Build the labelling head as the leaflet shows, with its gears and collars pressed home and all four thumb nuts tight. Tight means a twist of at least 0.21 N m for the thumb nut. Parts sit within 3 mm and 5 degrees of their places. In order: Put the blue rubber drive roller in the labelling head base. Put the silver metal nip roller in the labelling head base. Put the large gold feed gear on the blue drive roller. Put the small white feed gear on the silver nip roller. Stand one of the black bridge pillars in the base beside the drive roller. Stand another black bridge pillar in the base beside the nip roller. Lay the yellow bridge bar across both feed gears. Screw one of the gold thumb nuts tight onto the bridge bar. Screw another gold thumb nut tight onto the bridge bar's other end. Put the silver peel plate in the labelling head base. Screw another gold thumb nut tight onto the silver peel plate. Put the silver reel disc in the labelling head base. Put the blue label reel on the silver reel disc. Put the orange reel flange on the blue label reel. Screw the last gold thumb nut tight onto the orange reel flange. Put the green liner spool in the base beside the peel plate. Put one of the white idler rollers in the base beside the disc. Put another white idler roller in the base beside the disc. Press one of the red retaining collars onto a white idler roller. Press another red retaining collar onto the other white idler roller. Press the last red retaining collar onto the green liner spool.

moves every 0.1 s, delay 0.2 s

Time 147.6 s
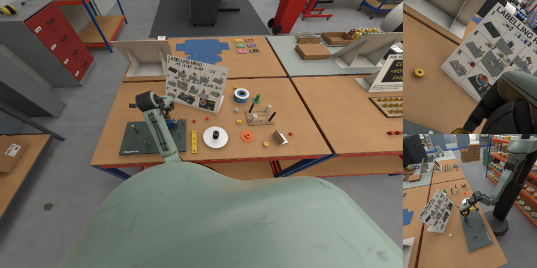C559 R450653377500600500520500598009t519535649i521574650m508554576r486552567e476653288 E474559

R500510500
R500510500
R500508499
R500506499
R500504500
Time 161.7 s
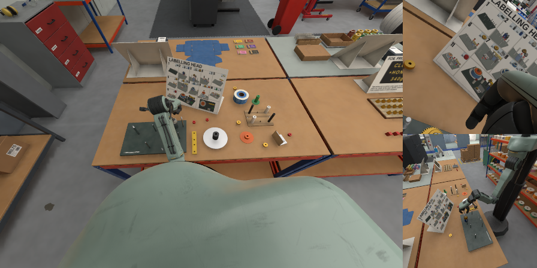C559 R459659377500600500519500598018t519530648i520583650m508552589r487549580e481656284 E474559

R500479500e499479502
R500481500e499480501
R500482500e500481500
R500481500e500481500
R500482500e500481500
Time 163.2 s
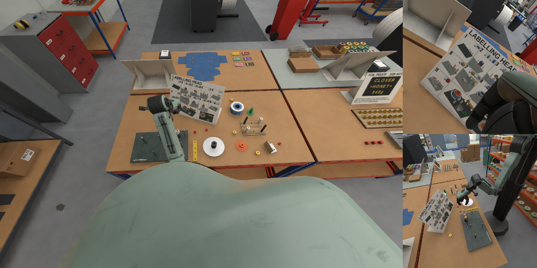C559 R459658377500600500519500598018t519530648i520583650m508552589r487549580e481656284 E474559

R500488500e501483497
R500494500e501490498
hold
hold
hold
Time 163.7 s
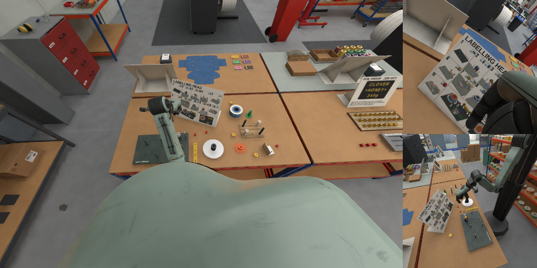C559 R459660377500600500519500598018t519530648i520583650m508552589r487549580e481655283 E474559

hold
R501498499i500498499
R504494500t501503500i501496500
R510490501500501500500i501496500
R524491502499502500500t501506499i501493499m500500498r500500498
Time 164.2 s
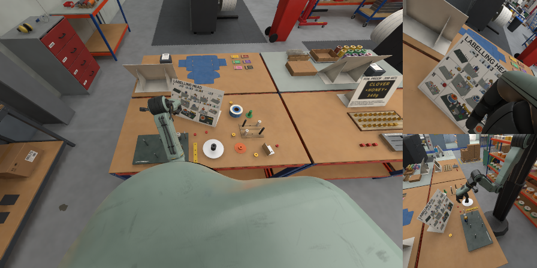C559 R460659377500600500519500598018t519530648i520582650m508552589r487549580e481655283 E474559

R539496503499502500500t500501500i500499500m500500501r500499500
R552502504500503500500t500502500i500497500m500500501
R561508504500504500500t500505499i500494499m500500498r500500498
R563513505500504499500t500499500i499500500m500501500r500500501
R562515505500504499500i499504500m500500501
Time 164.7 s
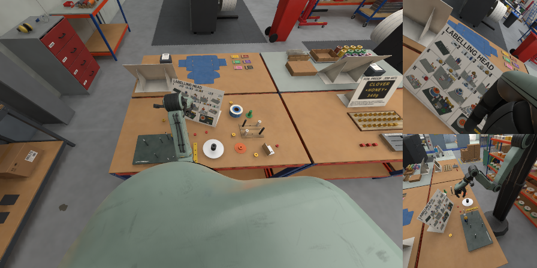C559 R479657379500600500524500597011t520534648i521577650m508552590r487548579e487656284 E474559

R561517505501504499500r500500502
R561517505501505499500t500499501
R561517504500505500500
R562517505500505500500
R562517505501505499500
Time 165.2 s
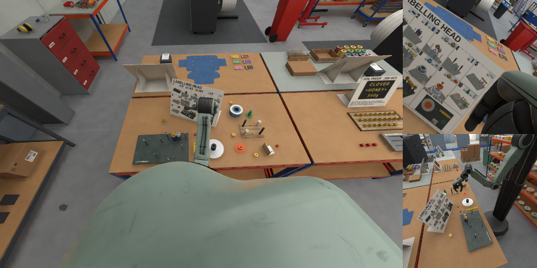C559 R514666381500600499531501595013t520533649i520579650m508552590r487548580e499657281 E474559

R561517505501505499500
R561517505501506499500
R561517505500506499500
R561517505500505499500
R561517506501505498500
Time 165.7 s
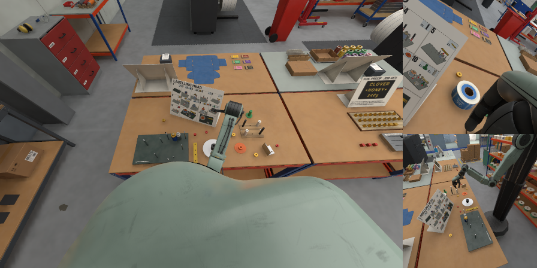C559 R549676383499600499541501591013t520534649i520579650m508552590r487548580e510656282 E474559

R561517506501505498500
R561517505501505499500
R561517505501505499500
R560518506501505499500
R555518505501504499500
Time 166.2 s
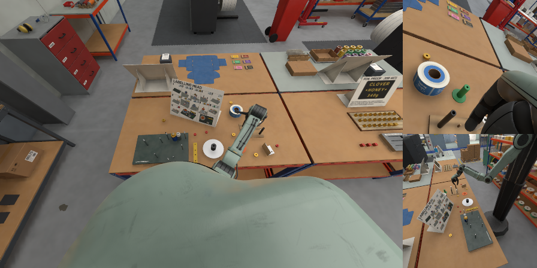C559 R584686386499600499549501587013t520534649i520579650m508552590r487548580e524650288 E474559

R549518505500503498500
R541518504500503498500
R533518504
R528518503501502499500
R520517503
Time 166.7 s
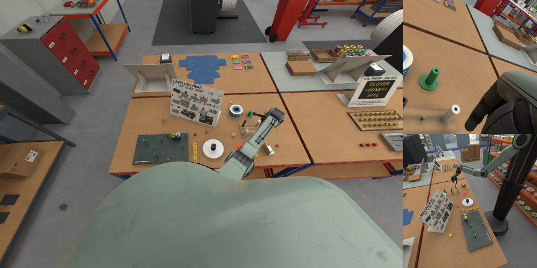C559 R611697388499600499554502584013t520534649i520579650m508552590r487548580e540638296 E473559

R511515502
R504510502
R500504502
hold
hold
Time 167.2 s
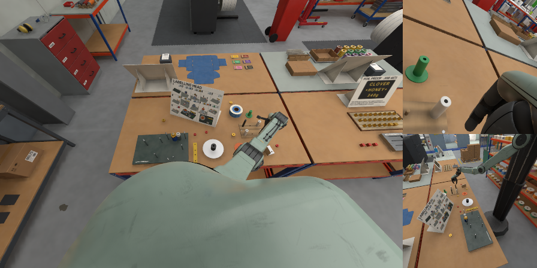C559 R619705388499600499556501583013t520534649i520579650m508552590r487548580e548630300 E473559

hold
R500501500
R500503501
R500506501501501499500
R499510500
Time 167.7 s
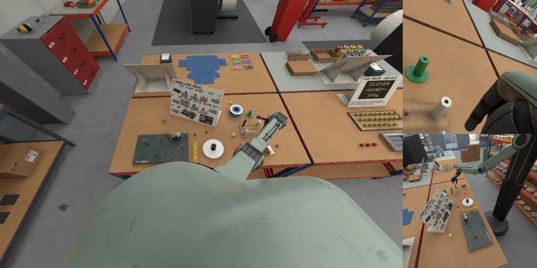C559 R619705389500600500556500583013t520534649i520579650m508552590r487548580e548630301 E474559

R499515500500500500500
R500512501
R500508500t500503500i500499500
R500504500t500506500i501496501
R500501500t500506500
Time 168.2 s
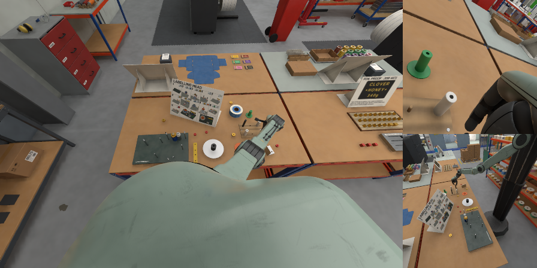C559 R619711389500600500556500583013t520534649i520579650m508552590r487548580e549627302 E474559

R500501499t500505500i501495500
Rt500505500i501493500
Rt499505500i500493500
Rt500503499i500497499
R499501500t501508497i501492497m500500497r500501498
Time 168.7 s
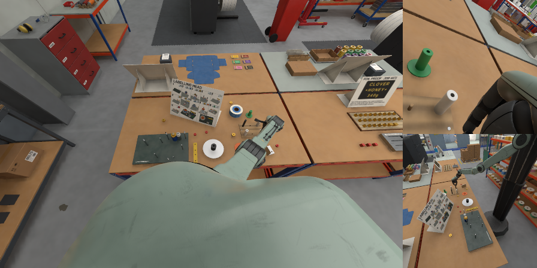C559 R620712389501600500556499583003t520541649i522573651m508552590r487548580e550627303 E474559

Rt502514495i502487495m500499496r500500496
R500499500t502516495i503485495
R500495500t502516495i503484495m500500496r500500496
R500489500m500500496r500500497
R500482500m500500496r500500497
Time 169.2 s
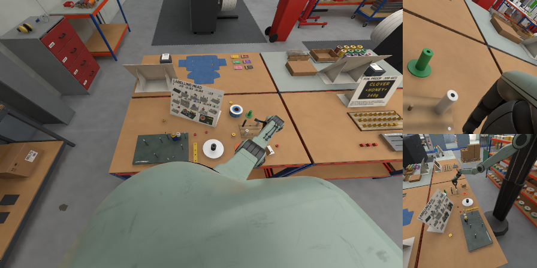C559 R619712389500600500556500583000t520542649i522571650m508552586r487548576e550627302 E474559

R498477500m500500496r500501497
R490477499
R482477499m500500496r500501497
R473480498
R465484497m500501497r500501497
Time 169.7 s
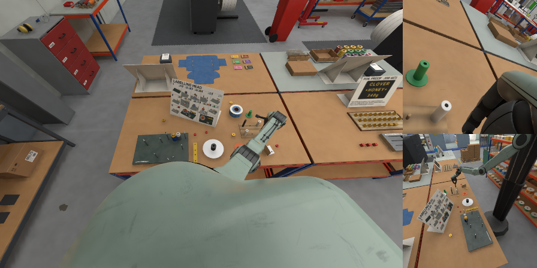C559 R616701389501600500556499583000t520542649i522571651m508552580r487549572e545633299 E474559

R460488497
R455489497
R445489496m500501499r500501499
R437490495
R434491495
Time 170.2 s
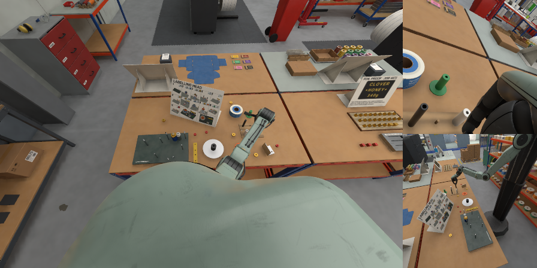C559 R595693387501600501556499583001t520542649i522571651m508553577r487551568e531645292 E474559

R433492495
R433492496
R434492496
R433492496
R433492495
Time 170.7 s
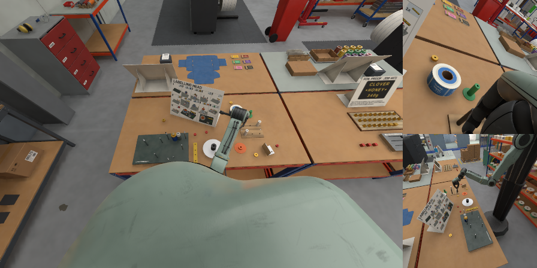C559 R559687385501600501556498583001t520542649i522571651m508554576r486551568e513655282 E474559

R433492495
R433492496
R433493496
R433492496
R433492495
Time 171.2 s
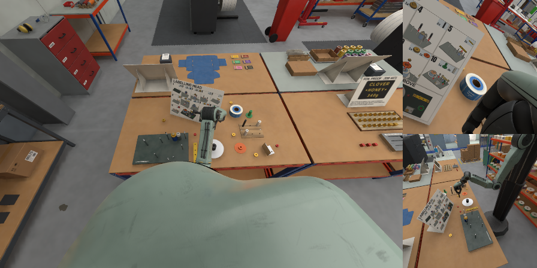C559 R522682382501600501556499583001t520542649i522571651m508554576r486551568e500659276 E474559

R432492495t503516495
R432492496
R433492496
R433493496
R433494496
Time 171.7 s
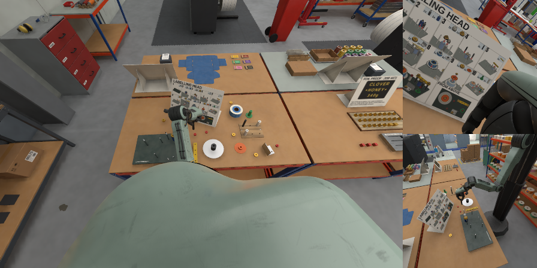C559 R485678379501600501556499583001t520542649i522571651m508554576r486551568e489659276 E474559

R432495496
R436499495
R443505495
R457509497
R475512499
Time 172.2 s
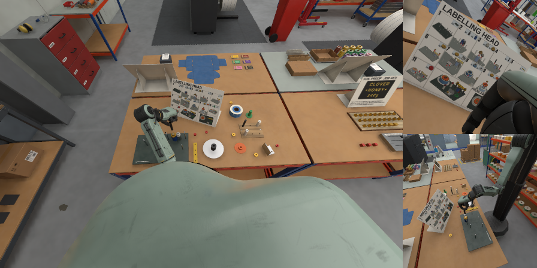C559 R449676377501600501556499583001t520542649i522571651m508554576r486551568e476655281 E474559

R490511499
R498505500
R500501500
hold
hold
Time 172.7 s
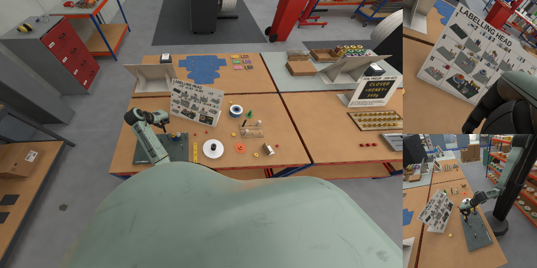C559 R438680376501600500556499583001t520542649i522571651m508554576r486551568e470654282 E474559

hold
hold
R502503500
R502506500
R501507500
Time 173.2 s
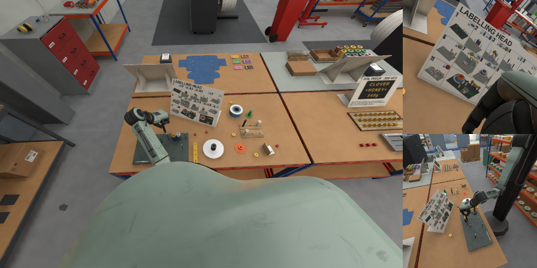C559 R438681376501600500556499583001t520542649i522571651m508554576r487551568e470654282 E474559

R500506500t504516495
R500505500
R500504500
hold
hold
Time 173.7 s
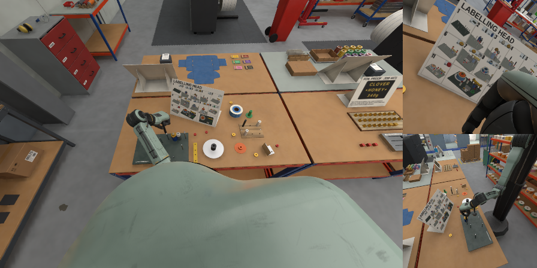C559 R439684376501600500556500583001t521542649i522571651m508554576r486551568e471654281 E474559

R500500500
hold
R500501500
R500504500
R500510500
R499519499501500499500
R499527499
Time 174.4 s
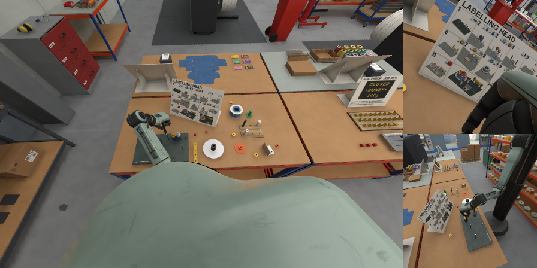C559 R439686376501600500556500583001t521542649i522571651m508554576r486551568e471654281 E474559

R499532499502500499500
R499533498502500499500
R499531499502500499500t501515495
R499527500
R500519499
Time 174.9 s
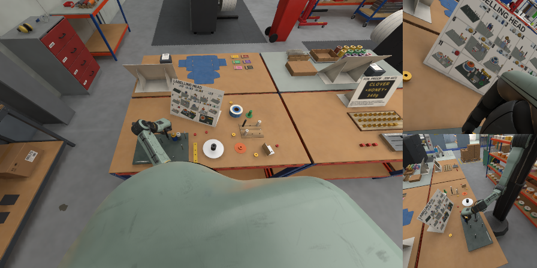C559 R438702376503600502556496583001t521542649i522571651m508554576r487551568e473656278 E474559

R500511499
R500506500
R500503500
R500501500
hold
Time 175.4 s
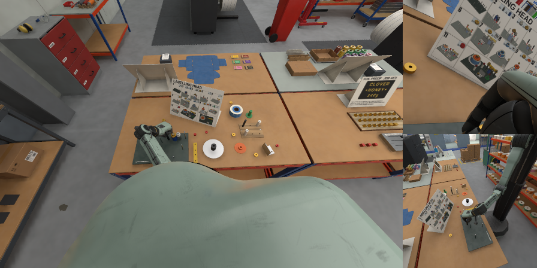C559 R438710376503600503556496583001t521542649i522571651m508554576r487551568e473656277 E474559

hold
Rt502512497i501488496
R500499500500500499500t500504499i500496499
R500498500t500499500i500501500
R500497500
R500491500t500499500i500501500
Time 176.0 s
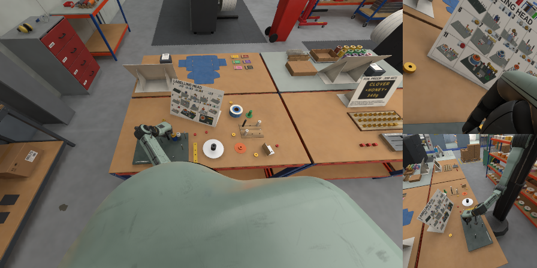C559 R438710376504600503556495583002t520541649i522572651m508554576r486551568e473656277 E474559

R500485500
R500483500t500497500i500503500
R500484500t500493499i499506499m500499503r500499503
R500490500t500494499i499505499m500497505r500498507
R500497500m500499509r500497508
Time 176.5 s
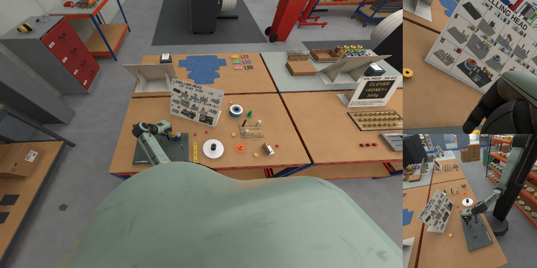C559 R438703376504600503556495583007t520539649i522575651m508554576r487551568e473656277 E474559

Rt499499500i499500500m500500506r500498508
Rm500500504
R500499500m500500506r500500504
R503493501m500499504
R509488502m500500503
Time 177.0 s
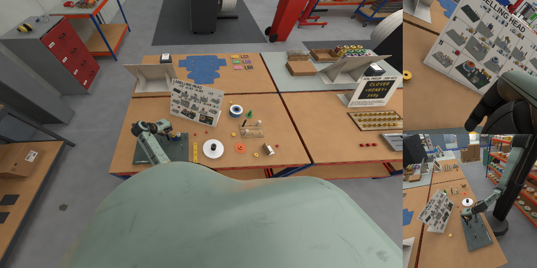C559 R438702376504600503556495583012t519534648i520579650m508552585r487548578e473656277 E474559

R524486505m499501501
R540486508500500501500
R553489511
R561493513
R563497514499500500500
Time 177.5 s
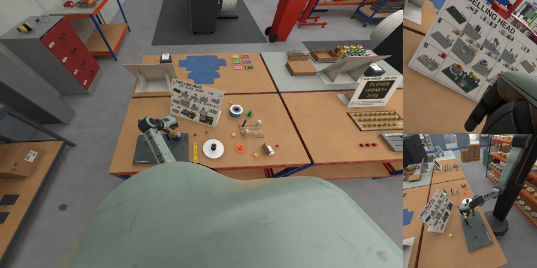C559 R452695379503600503556496583012t519534648i520578650m508552589r487548580e477657276 E474559

R562499514
R562501513
R563501513
R563501514500500500500
R563501514
